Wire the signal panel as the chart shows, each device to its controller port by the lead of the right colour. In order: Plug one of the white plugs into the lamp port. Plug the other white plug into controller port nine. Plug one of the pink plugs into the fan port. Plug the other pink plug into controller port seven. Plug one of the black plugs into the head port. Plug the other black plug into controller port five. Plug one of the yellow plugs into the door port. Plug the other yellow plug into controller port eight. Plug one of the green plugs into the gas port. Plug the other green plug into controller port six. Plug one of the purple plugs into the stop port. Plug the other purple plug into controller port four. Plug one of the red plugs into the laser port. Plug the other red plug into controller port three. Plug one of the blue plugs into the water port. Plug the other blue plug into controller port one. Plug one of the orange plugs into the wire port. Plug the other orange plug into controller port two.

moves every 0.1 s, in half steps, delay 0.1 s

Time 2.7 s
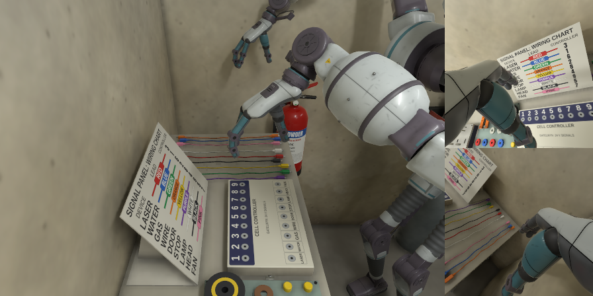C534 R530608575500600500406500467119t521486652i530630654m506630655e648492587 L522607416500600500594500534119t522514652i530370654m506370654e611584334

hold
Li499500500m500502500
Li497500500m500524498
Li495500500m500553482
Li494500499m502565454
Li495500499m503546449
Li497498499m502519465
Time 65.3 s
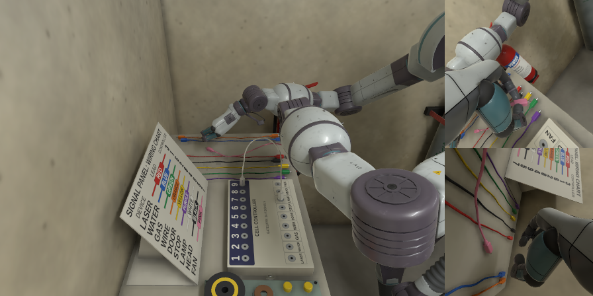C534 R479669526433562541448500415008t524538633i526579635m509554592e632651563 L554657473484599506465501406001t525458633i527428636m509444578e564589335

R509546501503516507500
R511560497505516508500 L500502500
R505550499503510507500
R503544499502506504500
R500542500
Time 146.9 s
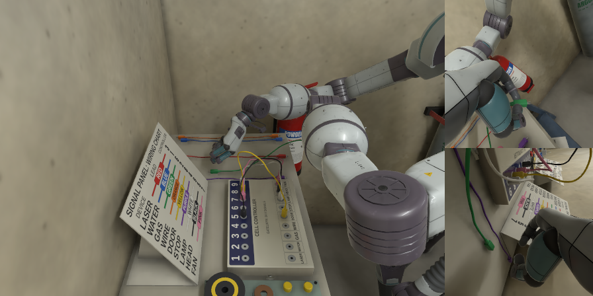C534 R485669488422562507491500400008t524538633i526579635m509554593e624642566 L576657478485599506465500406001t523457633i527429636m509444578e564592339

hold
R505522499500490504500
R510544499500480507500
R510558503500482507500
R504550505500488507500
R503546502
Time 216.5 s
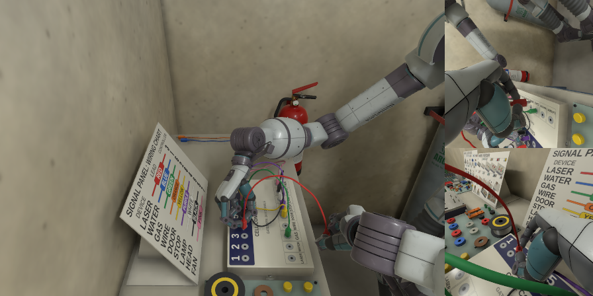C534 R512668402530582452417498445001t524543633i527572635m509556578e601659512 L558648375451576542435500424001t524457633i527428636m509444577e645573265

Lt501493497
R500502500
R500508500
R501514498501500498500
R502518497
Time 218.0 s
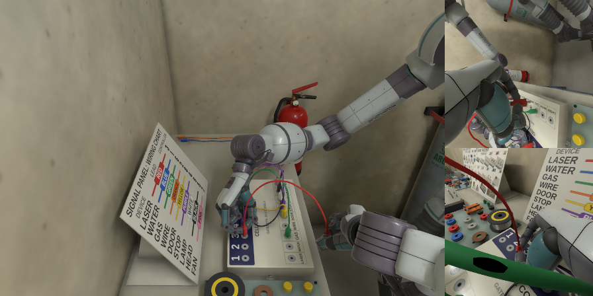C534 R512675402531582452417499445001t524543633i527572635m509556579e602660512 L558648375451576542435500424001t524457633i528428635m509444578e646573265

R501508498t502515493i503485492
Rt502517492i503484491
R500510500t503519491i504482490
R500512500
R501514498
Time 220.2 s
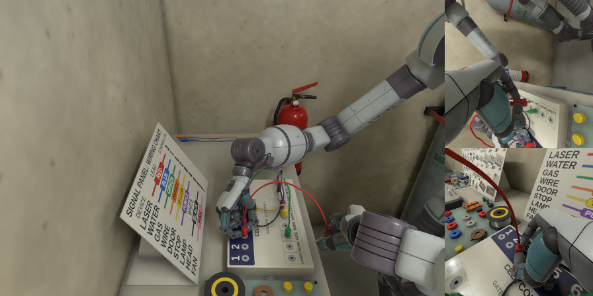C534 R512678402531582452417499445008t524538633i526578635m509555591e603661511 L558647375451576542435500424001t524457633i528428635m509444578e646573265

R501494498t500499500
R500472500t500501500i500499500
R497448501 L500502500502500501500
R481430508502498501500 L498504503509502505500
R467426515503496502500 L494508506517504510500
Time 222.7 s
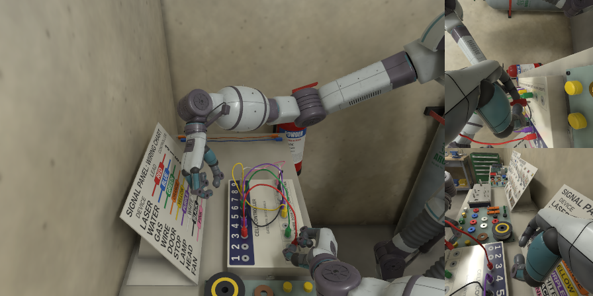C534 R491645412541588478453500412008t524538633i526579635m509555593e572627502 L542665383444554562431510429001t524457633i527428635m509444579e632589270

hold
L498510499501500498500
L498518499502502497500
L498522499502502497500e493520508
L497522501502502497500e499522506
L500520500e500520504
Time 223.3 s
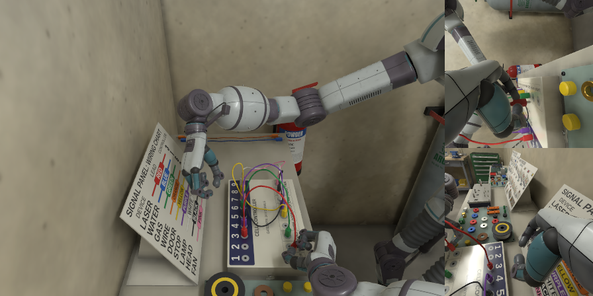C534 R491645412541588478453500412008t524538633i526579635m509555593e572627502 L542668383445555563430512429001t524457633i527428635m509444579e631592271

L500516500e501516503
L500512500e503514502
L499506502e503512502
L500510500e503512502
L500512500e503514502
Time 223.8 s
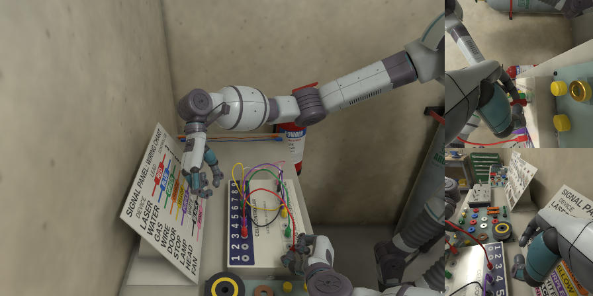C534 R491645412541588478453500412008t524538633i526579635m509555593e572627502 L542672384446555564430513430001t524457633i527428635m509444579e632596272

Lt502492497i502509495e504512500
L500506500t502490496i502511494
Lt502488495i502513493e504512500
R498498499 L497506501t503487494i502514492
Lt503485493i503516491e505514503
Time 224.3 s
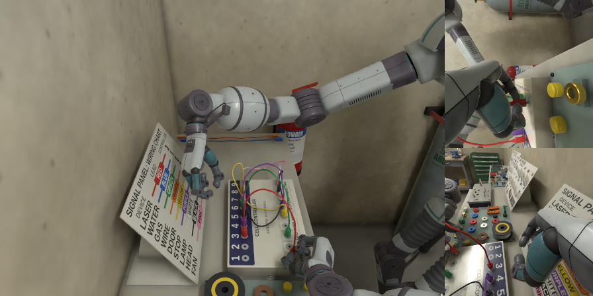C534 R491645412541588478453500412008t524538633i526579635m509555593e572627502 L542673383446555564430513430001t523457632i527428635m509444579e633598272

Lt504483492i504517489
L499508502i504517490e505514503
L497510501e505518503
L497512501e505518503
L497516501e502518504
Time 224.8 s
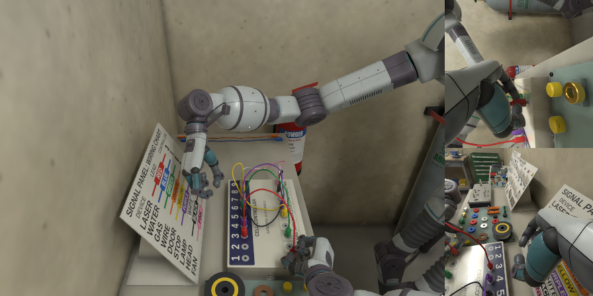C534 R491645412541588478453500412008t524538633i526579635m509555593e572627502 L542673383446555564430513430001t523457632i527428635m509444579e634601273

L497518501e502518504
L497518501e505518503
L498518499e505516503
L500516500e505516503
L500514500
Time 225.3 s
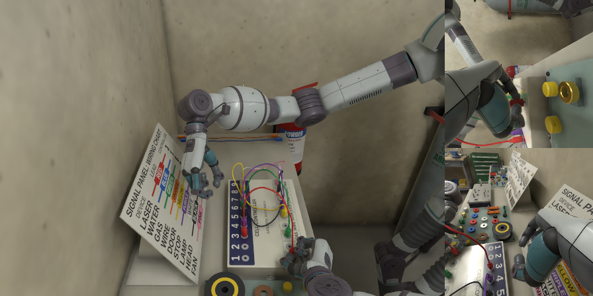C534 R491645412541588478453500412008t524538633i526579635m509555593e572627502 L541675384446555564430513430000t522457632i527428635m509444579e635604273

hold
hold
L500506500t503492497i502509495
L500502500t499500500i500501500e505510503
L499500502t500501500i500499500e508514502
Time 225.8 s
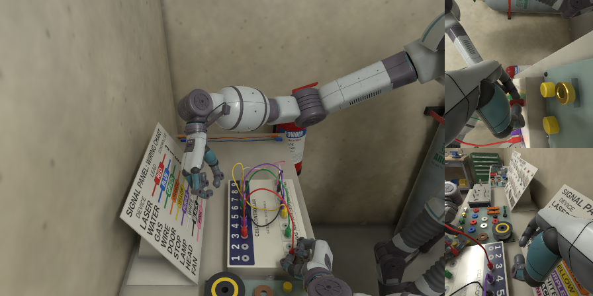C534 R491645412541588478453500412008t524538633i526579635m509555593e572627502 L542676384446555564430513430000t522457632i527428635m509444579e635605274

Le505512503
L499500502t501501500i500499500
L499498502t501501500i500499500e506510501
L499498502t500504500i499496500e508514502
R501502503 L502494501i499496499e508512502
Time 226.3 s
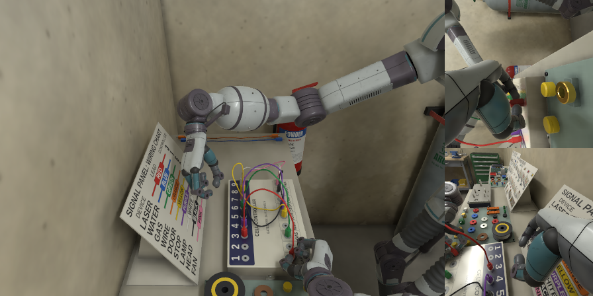C534 R491645412541588478453500412008t524538633i526579635m509555593e572627502 L541675384446555564430513430004t522459632i527426636m509444579e637609274

R501496522501500503500 L501470498t500503500i500498500e513504498
R501494545502500504500 L505446499i500498500m500501506e517492491
R500492566503500507500 L522432499494500499500t502500501i500499500m500500507
R499488576504500509500 L540432499489502496500m500500507
R496486577504498509500 L561440495479502492500m500500507
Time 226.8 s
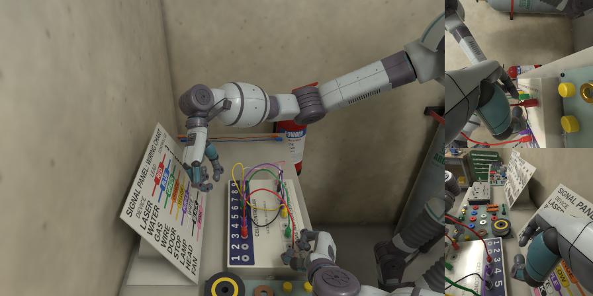C534 R491644419539590479453500412008t524538633i526579635m509555593e573628508 L543666383446556563430512430009t522462632i526422635m509445584e640607272

R496488572504498509500 L577452492469502489500m500501506
R495486567504498509500 L575460491465502484500m500501505
R493484566504498509500 L564466494465502481500
R490482571504496512500 L545472506468500476500
R489482577506496513500 L530476525472496474500
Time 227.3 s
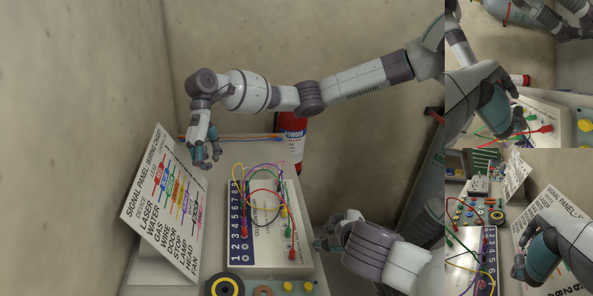C534 R489640438530594482454498411008t524538633i526579635m509555593e576627520 L561654381454576546430501429008t524462633i526422635m509446592e646591267

R488482574505496515500 L517478550475492471500e431528526
R487480569505498515500 L513480571475488471500e409536539
R486480562505498515500 L512480589476484469500
R488480556505496515500 L510482599478480471500
R489482549505496515500e509486536 L510486608481478473500
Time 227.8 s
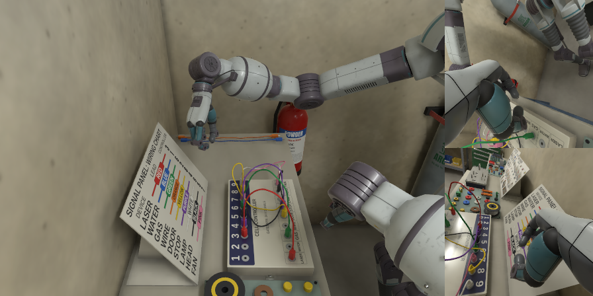C534 R485635458517598488457496410008t524538633i526579635m509555593e579623533 L568649396473594521438500422008t524462633i526422635m509446593e622600277

R489480542502496515500 L508488615482478475500
R487480541502496515500 L509488617485476475500
R486480538504496516500 L507488616487476476500e395526593
R485480537504498516500 L506492615489478475500e403520596
R486478536504496516500 L504492614491478476500e410518600
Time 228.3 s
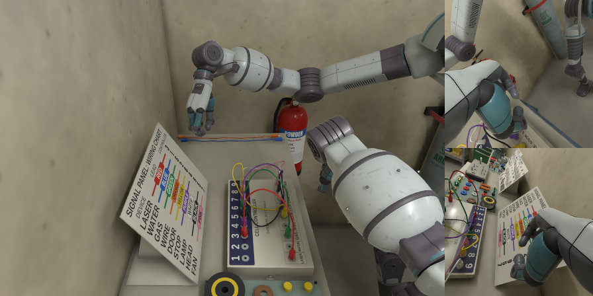C534 R481630469503600492461494408008t524538633i526579635m509555593e581620540 L570646425493600503455500410008t524462633i526422635m509446593e594608301

R484480535503496518500 L504496614491478476500e421522602
R480474537504496521500 L504496614491478476500e429518602
R475470541503494523500 L501498615494478475500e440518604
R474472540504492524500 L497506615495478474500e448522602
R470472538503492525500 L488520609495478474500e459528599
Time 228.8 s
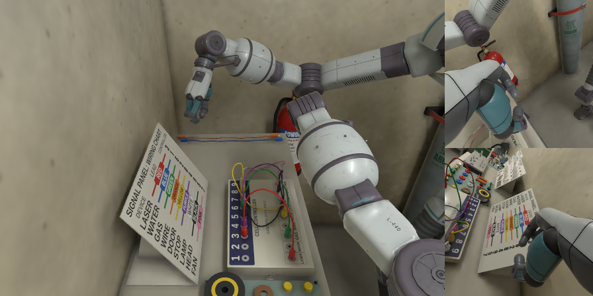C534 R475623479485599494467490406008t524538633i526579635m509555593e583618545 L572645454517598495474499404008t524462633i526422635m509446593e575613328

R467470536502494527500 L480534604495478474500e471532595
R466468533501494529500 L469546598498478476500e483536587
R466470529501492529500 L464554595500480477500e490540583
R468470523500492528500 L463560590502480478500e494542580
R466468522500494528500 L459562588501482479500
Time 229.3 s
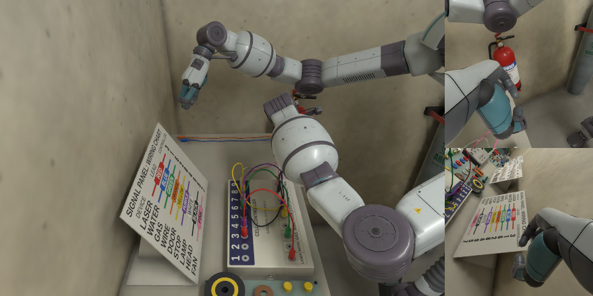C534 R466615488463593494477484404008t524538633i526579635m509555593e584616547 L567655481541591496491499400008t524462633i526422635m509446593e570622353

R467470520500494528500 L456564585501484482500
R467472515501494526500 L458564586502486485500e497522582
R476478509499496521500 L461560589502488485500e497514587
R485486505499498513500 L461554593503490488500e500512598
R495496501 L466550596502492489500
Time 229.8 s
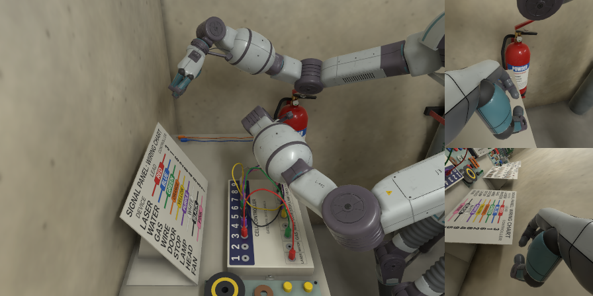C534 R458608491445583492485480403008t524538633i526579635m509555593e584616547 L558668502555584501502499400008t524462633i526422635m509446593e569627372

L468544600502496492500
L472536605502498492500e505488624
L476534607501498494500e498460627
L473530607502498497500e500442635
L475526599501498498500e519452640
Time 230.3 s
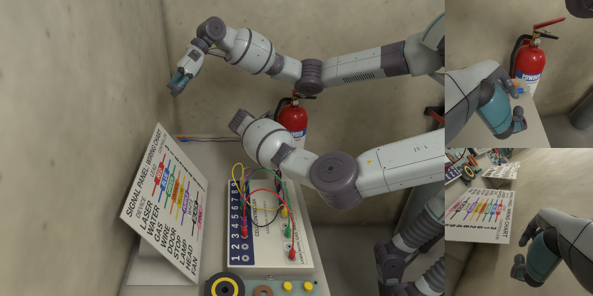C534 R457607492443582491485480403008t524538633i526579635m509555593e584616547 L550679531564577503505499400008t524462633i526422635m509446593e570622412

L484516562
L493508524
hold
hold
hold
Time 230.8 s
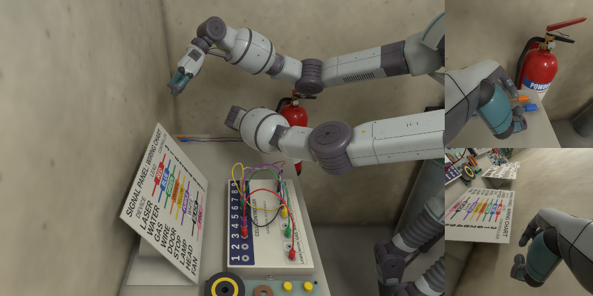C534 R457607492443582491485480403008t524538633i526579635m509555593e584616547 L548682542565576503506499400008t524462633i526421635m509446593e573618424

hold
R501500505
R501498505 L499502502
hold
R500498500 L500500500
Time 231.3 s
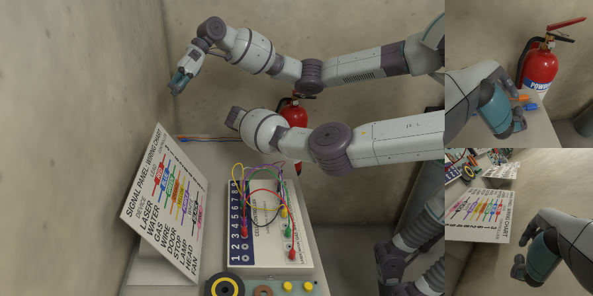C534 R457607492443582491485480403008t524538633i526579635m509555593e584616548 L548682543564577504506500400008t524462633i526421635m509446593e573619424

hold
hold
L512502503512502503500
L526502504522504506500e496526460
L534506502523504509500e492522451
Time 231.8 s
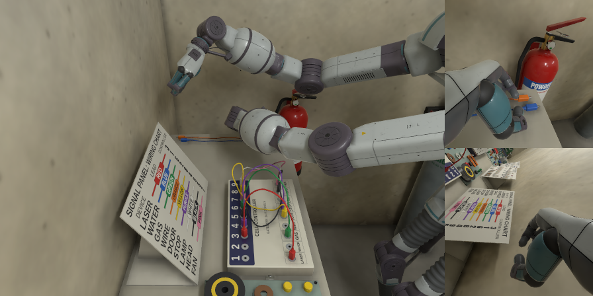C534 R457607492443582491485480403008t524538633i526579635m509555593e584616548 L549682543563577507505505400008t524462633i526421635m509446593e573622420

L531508502517502510500e493516456
L527516502510500511500
L523524500504500512500
L515518495502500508500
L507514485
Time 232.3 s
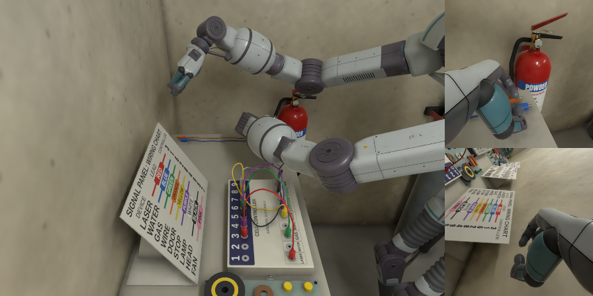C534 R457607492443582491485480403008t524538633i526579635m509555593e584616548 L556686544555582514502516401008t524462633i526421635m509446593e572625411

L503508476
L500504472499502497500
L499500471500504496500
L501500475500506493500
L500502484490506489500
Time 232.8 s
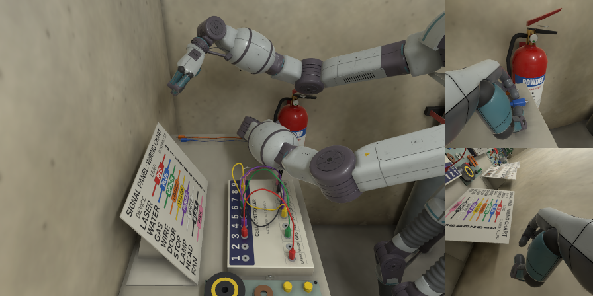C534 R457607492443582491486480403008t524538633i526579635m509555593e584616548 L557687537556581514501516401008t524462633i526421635m509446593e572627406

L499504495481506489500
L499508502477506491500
L501514503480504495500
L501510503488502497500
hold
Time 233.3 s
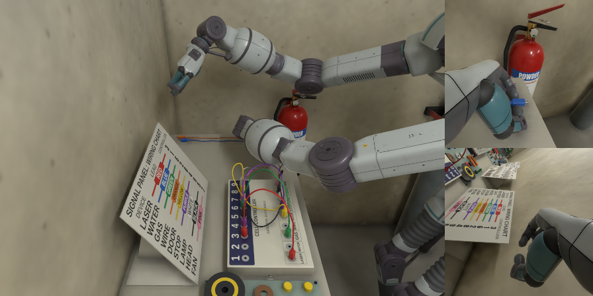C534 R457607492443582491485480403008t524538633i526579635m509555593e584616548 L557689536563578499497501400008t524462633i526421635m509446593e572623415

hold
hold
hold
L500500500500498500500t499499501i500502500
Lt499496500i500505500
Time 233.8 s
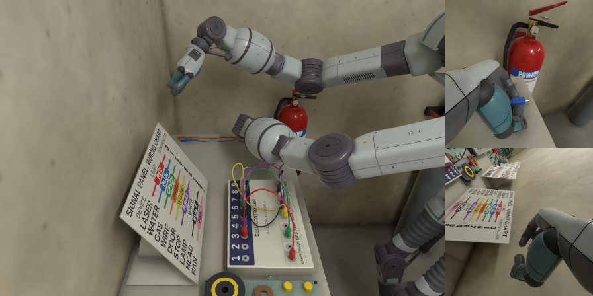C534 R457607492443582491485480403008t524538633i526579635m509555593e584616548 L557689536563578499498500400007t524461633i526422635m509446593e572623415

L500500500500498500500t500496500
Lt500496500i501505500
Li500502500
Lt500499499i501503498m500500499
L500498500t500494497i501507496m500500496
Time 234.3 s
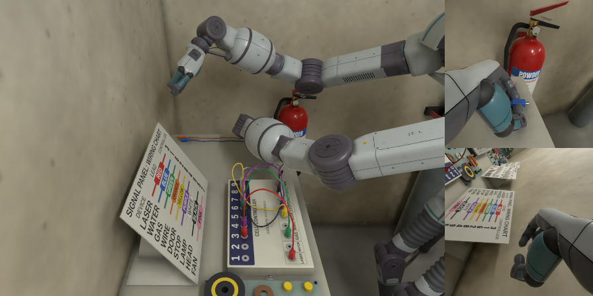C534 R457607492443582491485480403008t524538633i526579635m509555593e584616548 L557689536563578499498500400001t524458633i527426636m509446592e572623415

L502480489500500504500t500493497i501508497e483486474
L504462474500500507500t500495498i501506498m500500496e470476445
L506454450501500510500t500494497i501506497m500500496e465472418
L506460431500502512500t501493496i502508496m500500496
L502470415502506513500t501491496i502509496m500500496
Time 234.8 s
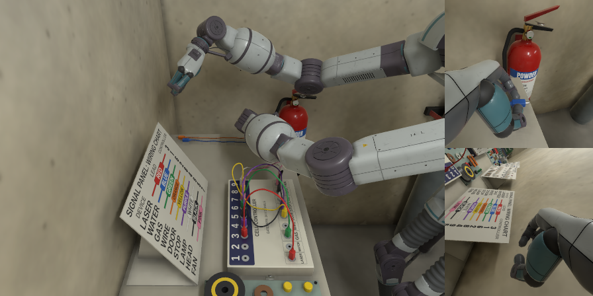C534 R457607492443582491486479403008t524538633i526579635m509555593e584616548 L558681527557582499498500400001t524458633i527428635m509446586e565617400

L501480405501508510500t501490495i502510495m500500496e481482400
L501486398501512510500t501489495i502511494m500500496e484482397
R500502500 L499484397500514512500t501487494i502512493m500500496e489478402
R506520501500504504500 L501486412500512512500m500499497e494482420
R513540501500510512500 L501486433500510512500i502513493e498482438
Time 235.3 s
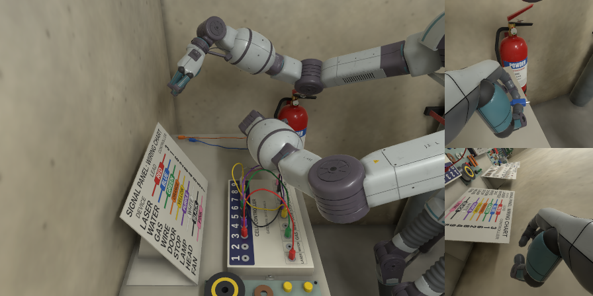C534 R457608492442581492485479403008t524538633i526579635m509555593e585617548 L557677502546588495489500401000t525457633i528428635m509445579e562612374

R522564506499514518500 L501484444500508512500t501487494e499482448
R528574512499518521500 L499482448502508513500e500478446
R533584515503520523500 L499480443502510515500e499474439
R535592516504522524500 L501476436504512521500e501470433
R539598521503524523500 L500472430503512525500e505466426
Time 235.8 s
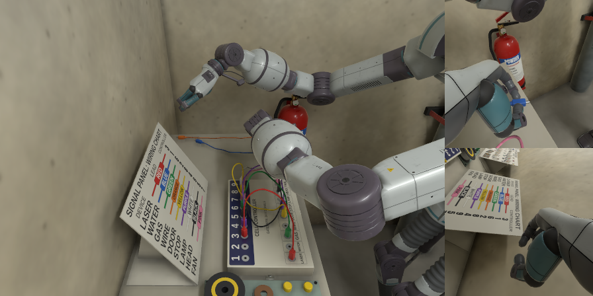C534 R464628496429570503473477406008t524538633i526579635m509555593e603636555 L557672487532594494481500402000t525457633i528428635m509444579e562606359

R541596529504526521500 L498466429506512529500e508462421
R545596534505526515500 L499464432508512530500e512462418
R546596537507526509500 L501464436508512533500e516464419
R541584545511526502500 L498462441510512534500e520464423
R541578552514524497500 L498462445510512534500
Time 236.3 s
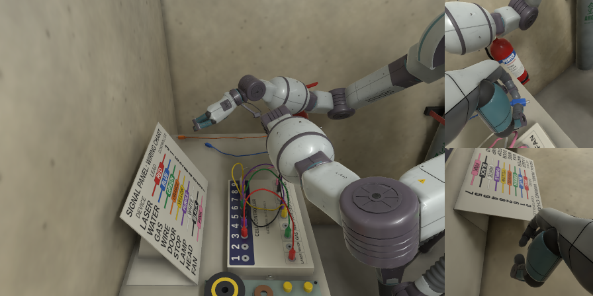C534 R475650506425561523455478414008t524538633i526579635m509555593e626653555 L555663470503600500471500404000t525457633i528428635m509444579e565596337

R540574561517524491500 L498468452509510531500
R539568568520524491500 L498470464510508527500
R537562574522524487500 L500480481506506517500t500488494i501512494
R537558574521522485500e529516499 L500494493t500490495i501511495
R523536551514516488500 Lt500494497i501507497m500499499
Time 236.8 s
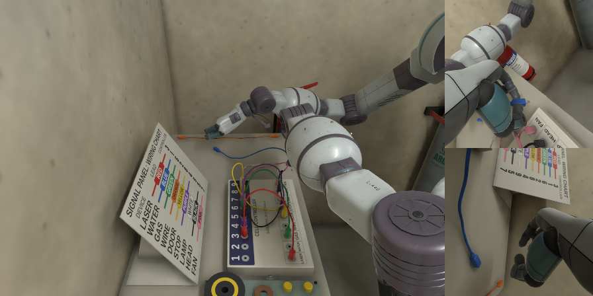C534 R486667524437562547438496422008t524538633i526579635m509555593e638659555 L554657463483598506465500406001t525457633i527428635m509444579e570592326

R508516521 Lt500494498
hold
hold
R501502498
hold
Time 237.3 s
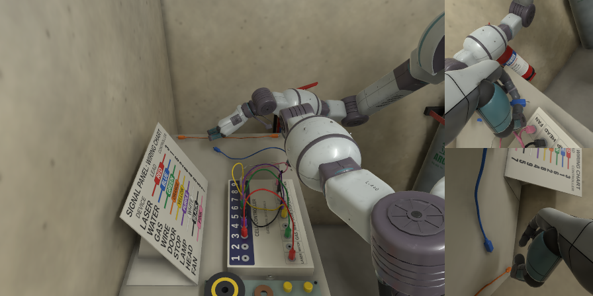C534 R487669527440562551435500424008t524538633i526579635m509555593e638660555 L554657463483598506465500406001t524458633i527428635m509444578e569593326

hold
R499502497 L500500500
R499500497
hold
hold
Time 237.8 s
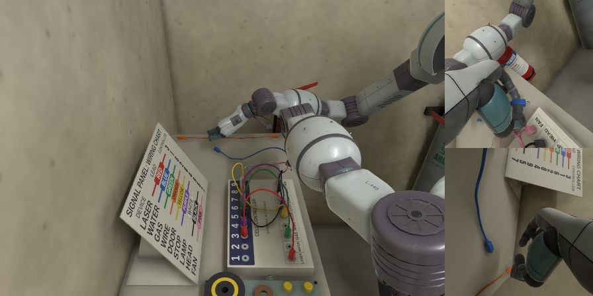C534 R487669526440562551435500424008t524538633i526579635m509555593e638660555 L554657463483598506465500406001t524458633i527428635m509444578e569593326

hold
R504524498505508503500
R508548495508514507500
R507560492506514506500 L501500498
R505550496504510505500
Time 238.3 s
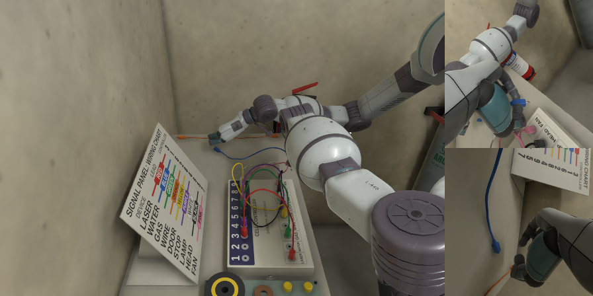C534 R488677526442559557430500429008t524538633i526579635m509555593e641666548 L554657463484598506465500406001t524458633i527428635m509444578e569593326

R502544497
R503544499502502501500
R499534502
R500528500
R500522500
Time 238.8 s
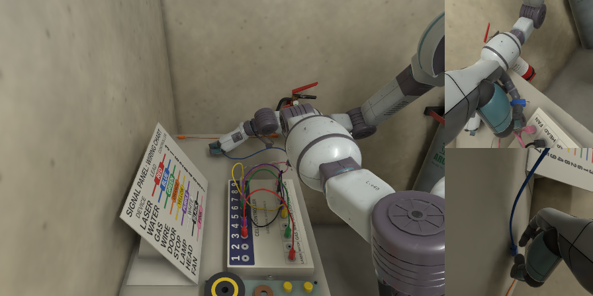C534 R488685526443557559428500430008t524538633i526579635m509555593e643669544 L554657463483598506465500406001t524458633i527428635m509444578e569592326

R501518498
R501510498
hold
hold
hold
R500504500t500501500i500498500
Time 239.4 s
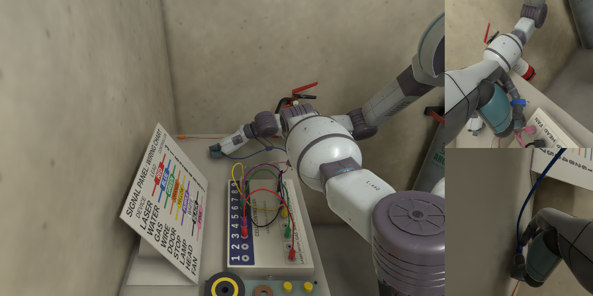C534 R488688526443557559428500430008t524538633i526579635m509555593e644670543 L554657463483598506465500406001t524458633i527428635m509444578e570592326

R500504500501498498500t500504500i501495500
hold
Rt500504500i501494500
Rt500503500i501495500
Ri501494500
Rt500500499i500497498m500500499
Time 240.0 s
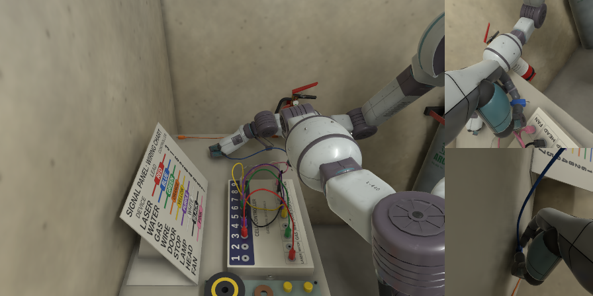C534 R488688526442557559429500430002t524542634i527574636m509555593e644669544 L554657462483598506465500406001t524458633i527428635m509444578e570593326

R501502503t501504497i501494496m500500497 Lt500492497i501508497m500501501
R504480500498500496500t501511494i502489493m500499496 Li502509496
R508454498494498494500t502517491i503484491m500500496 Lt501491496
R510428495489494491500t502514493i503486493m500500496
R514426492484490484500t503516492i503485491m500500496e472458546 L502500497
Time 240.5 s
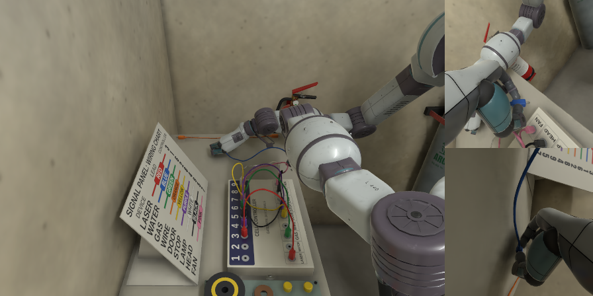C534 R489684525443559557429500430000t524543632i527572635m509554589e643668546 L554657463483598506465500406001t524458633i528428636m509444579e569593326

R512434491481482477500m500500496e465448554 L507494485501500503500
R509448489480478474500t503517492i503483491m500500496 L515488472501500505500
R506458490479476473500m500500496 L518486462503500507500
R505462487479476473500 L519486460503500507500
R504464486480478472500t503517491m500500497 L520484458503500507500e529486452
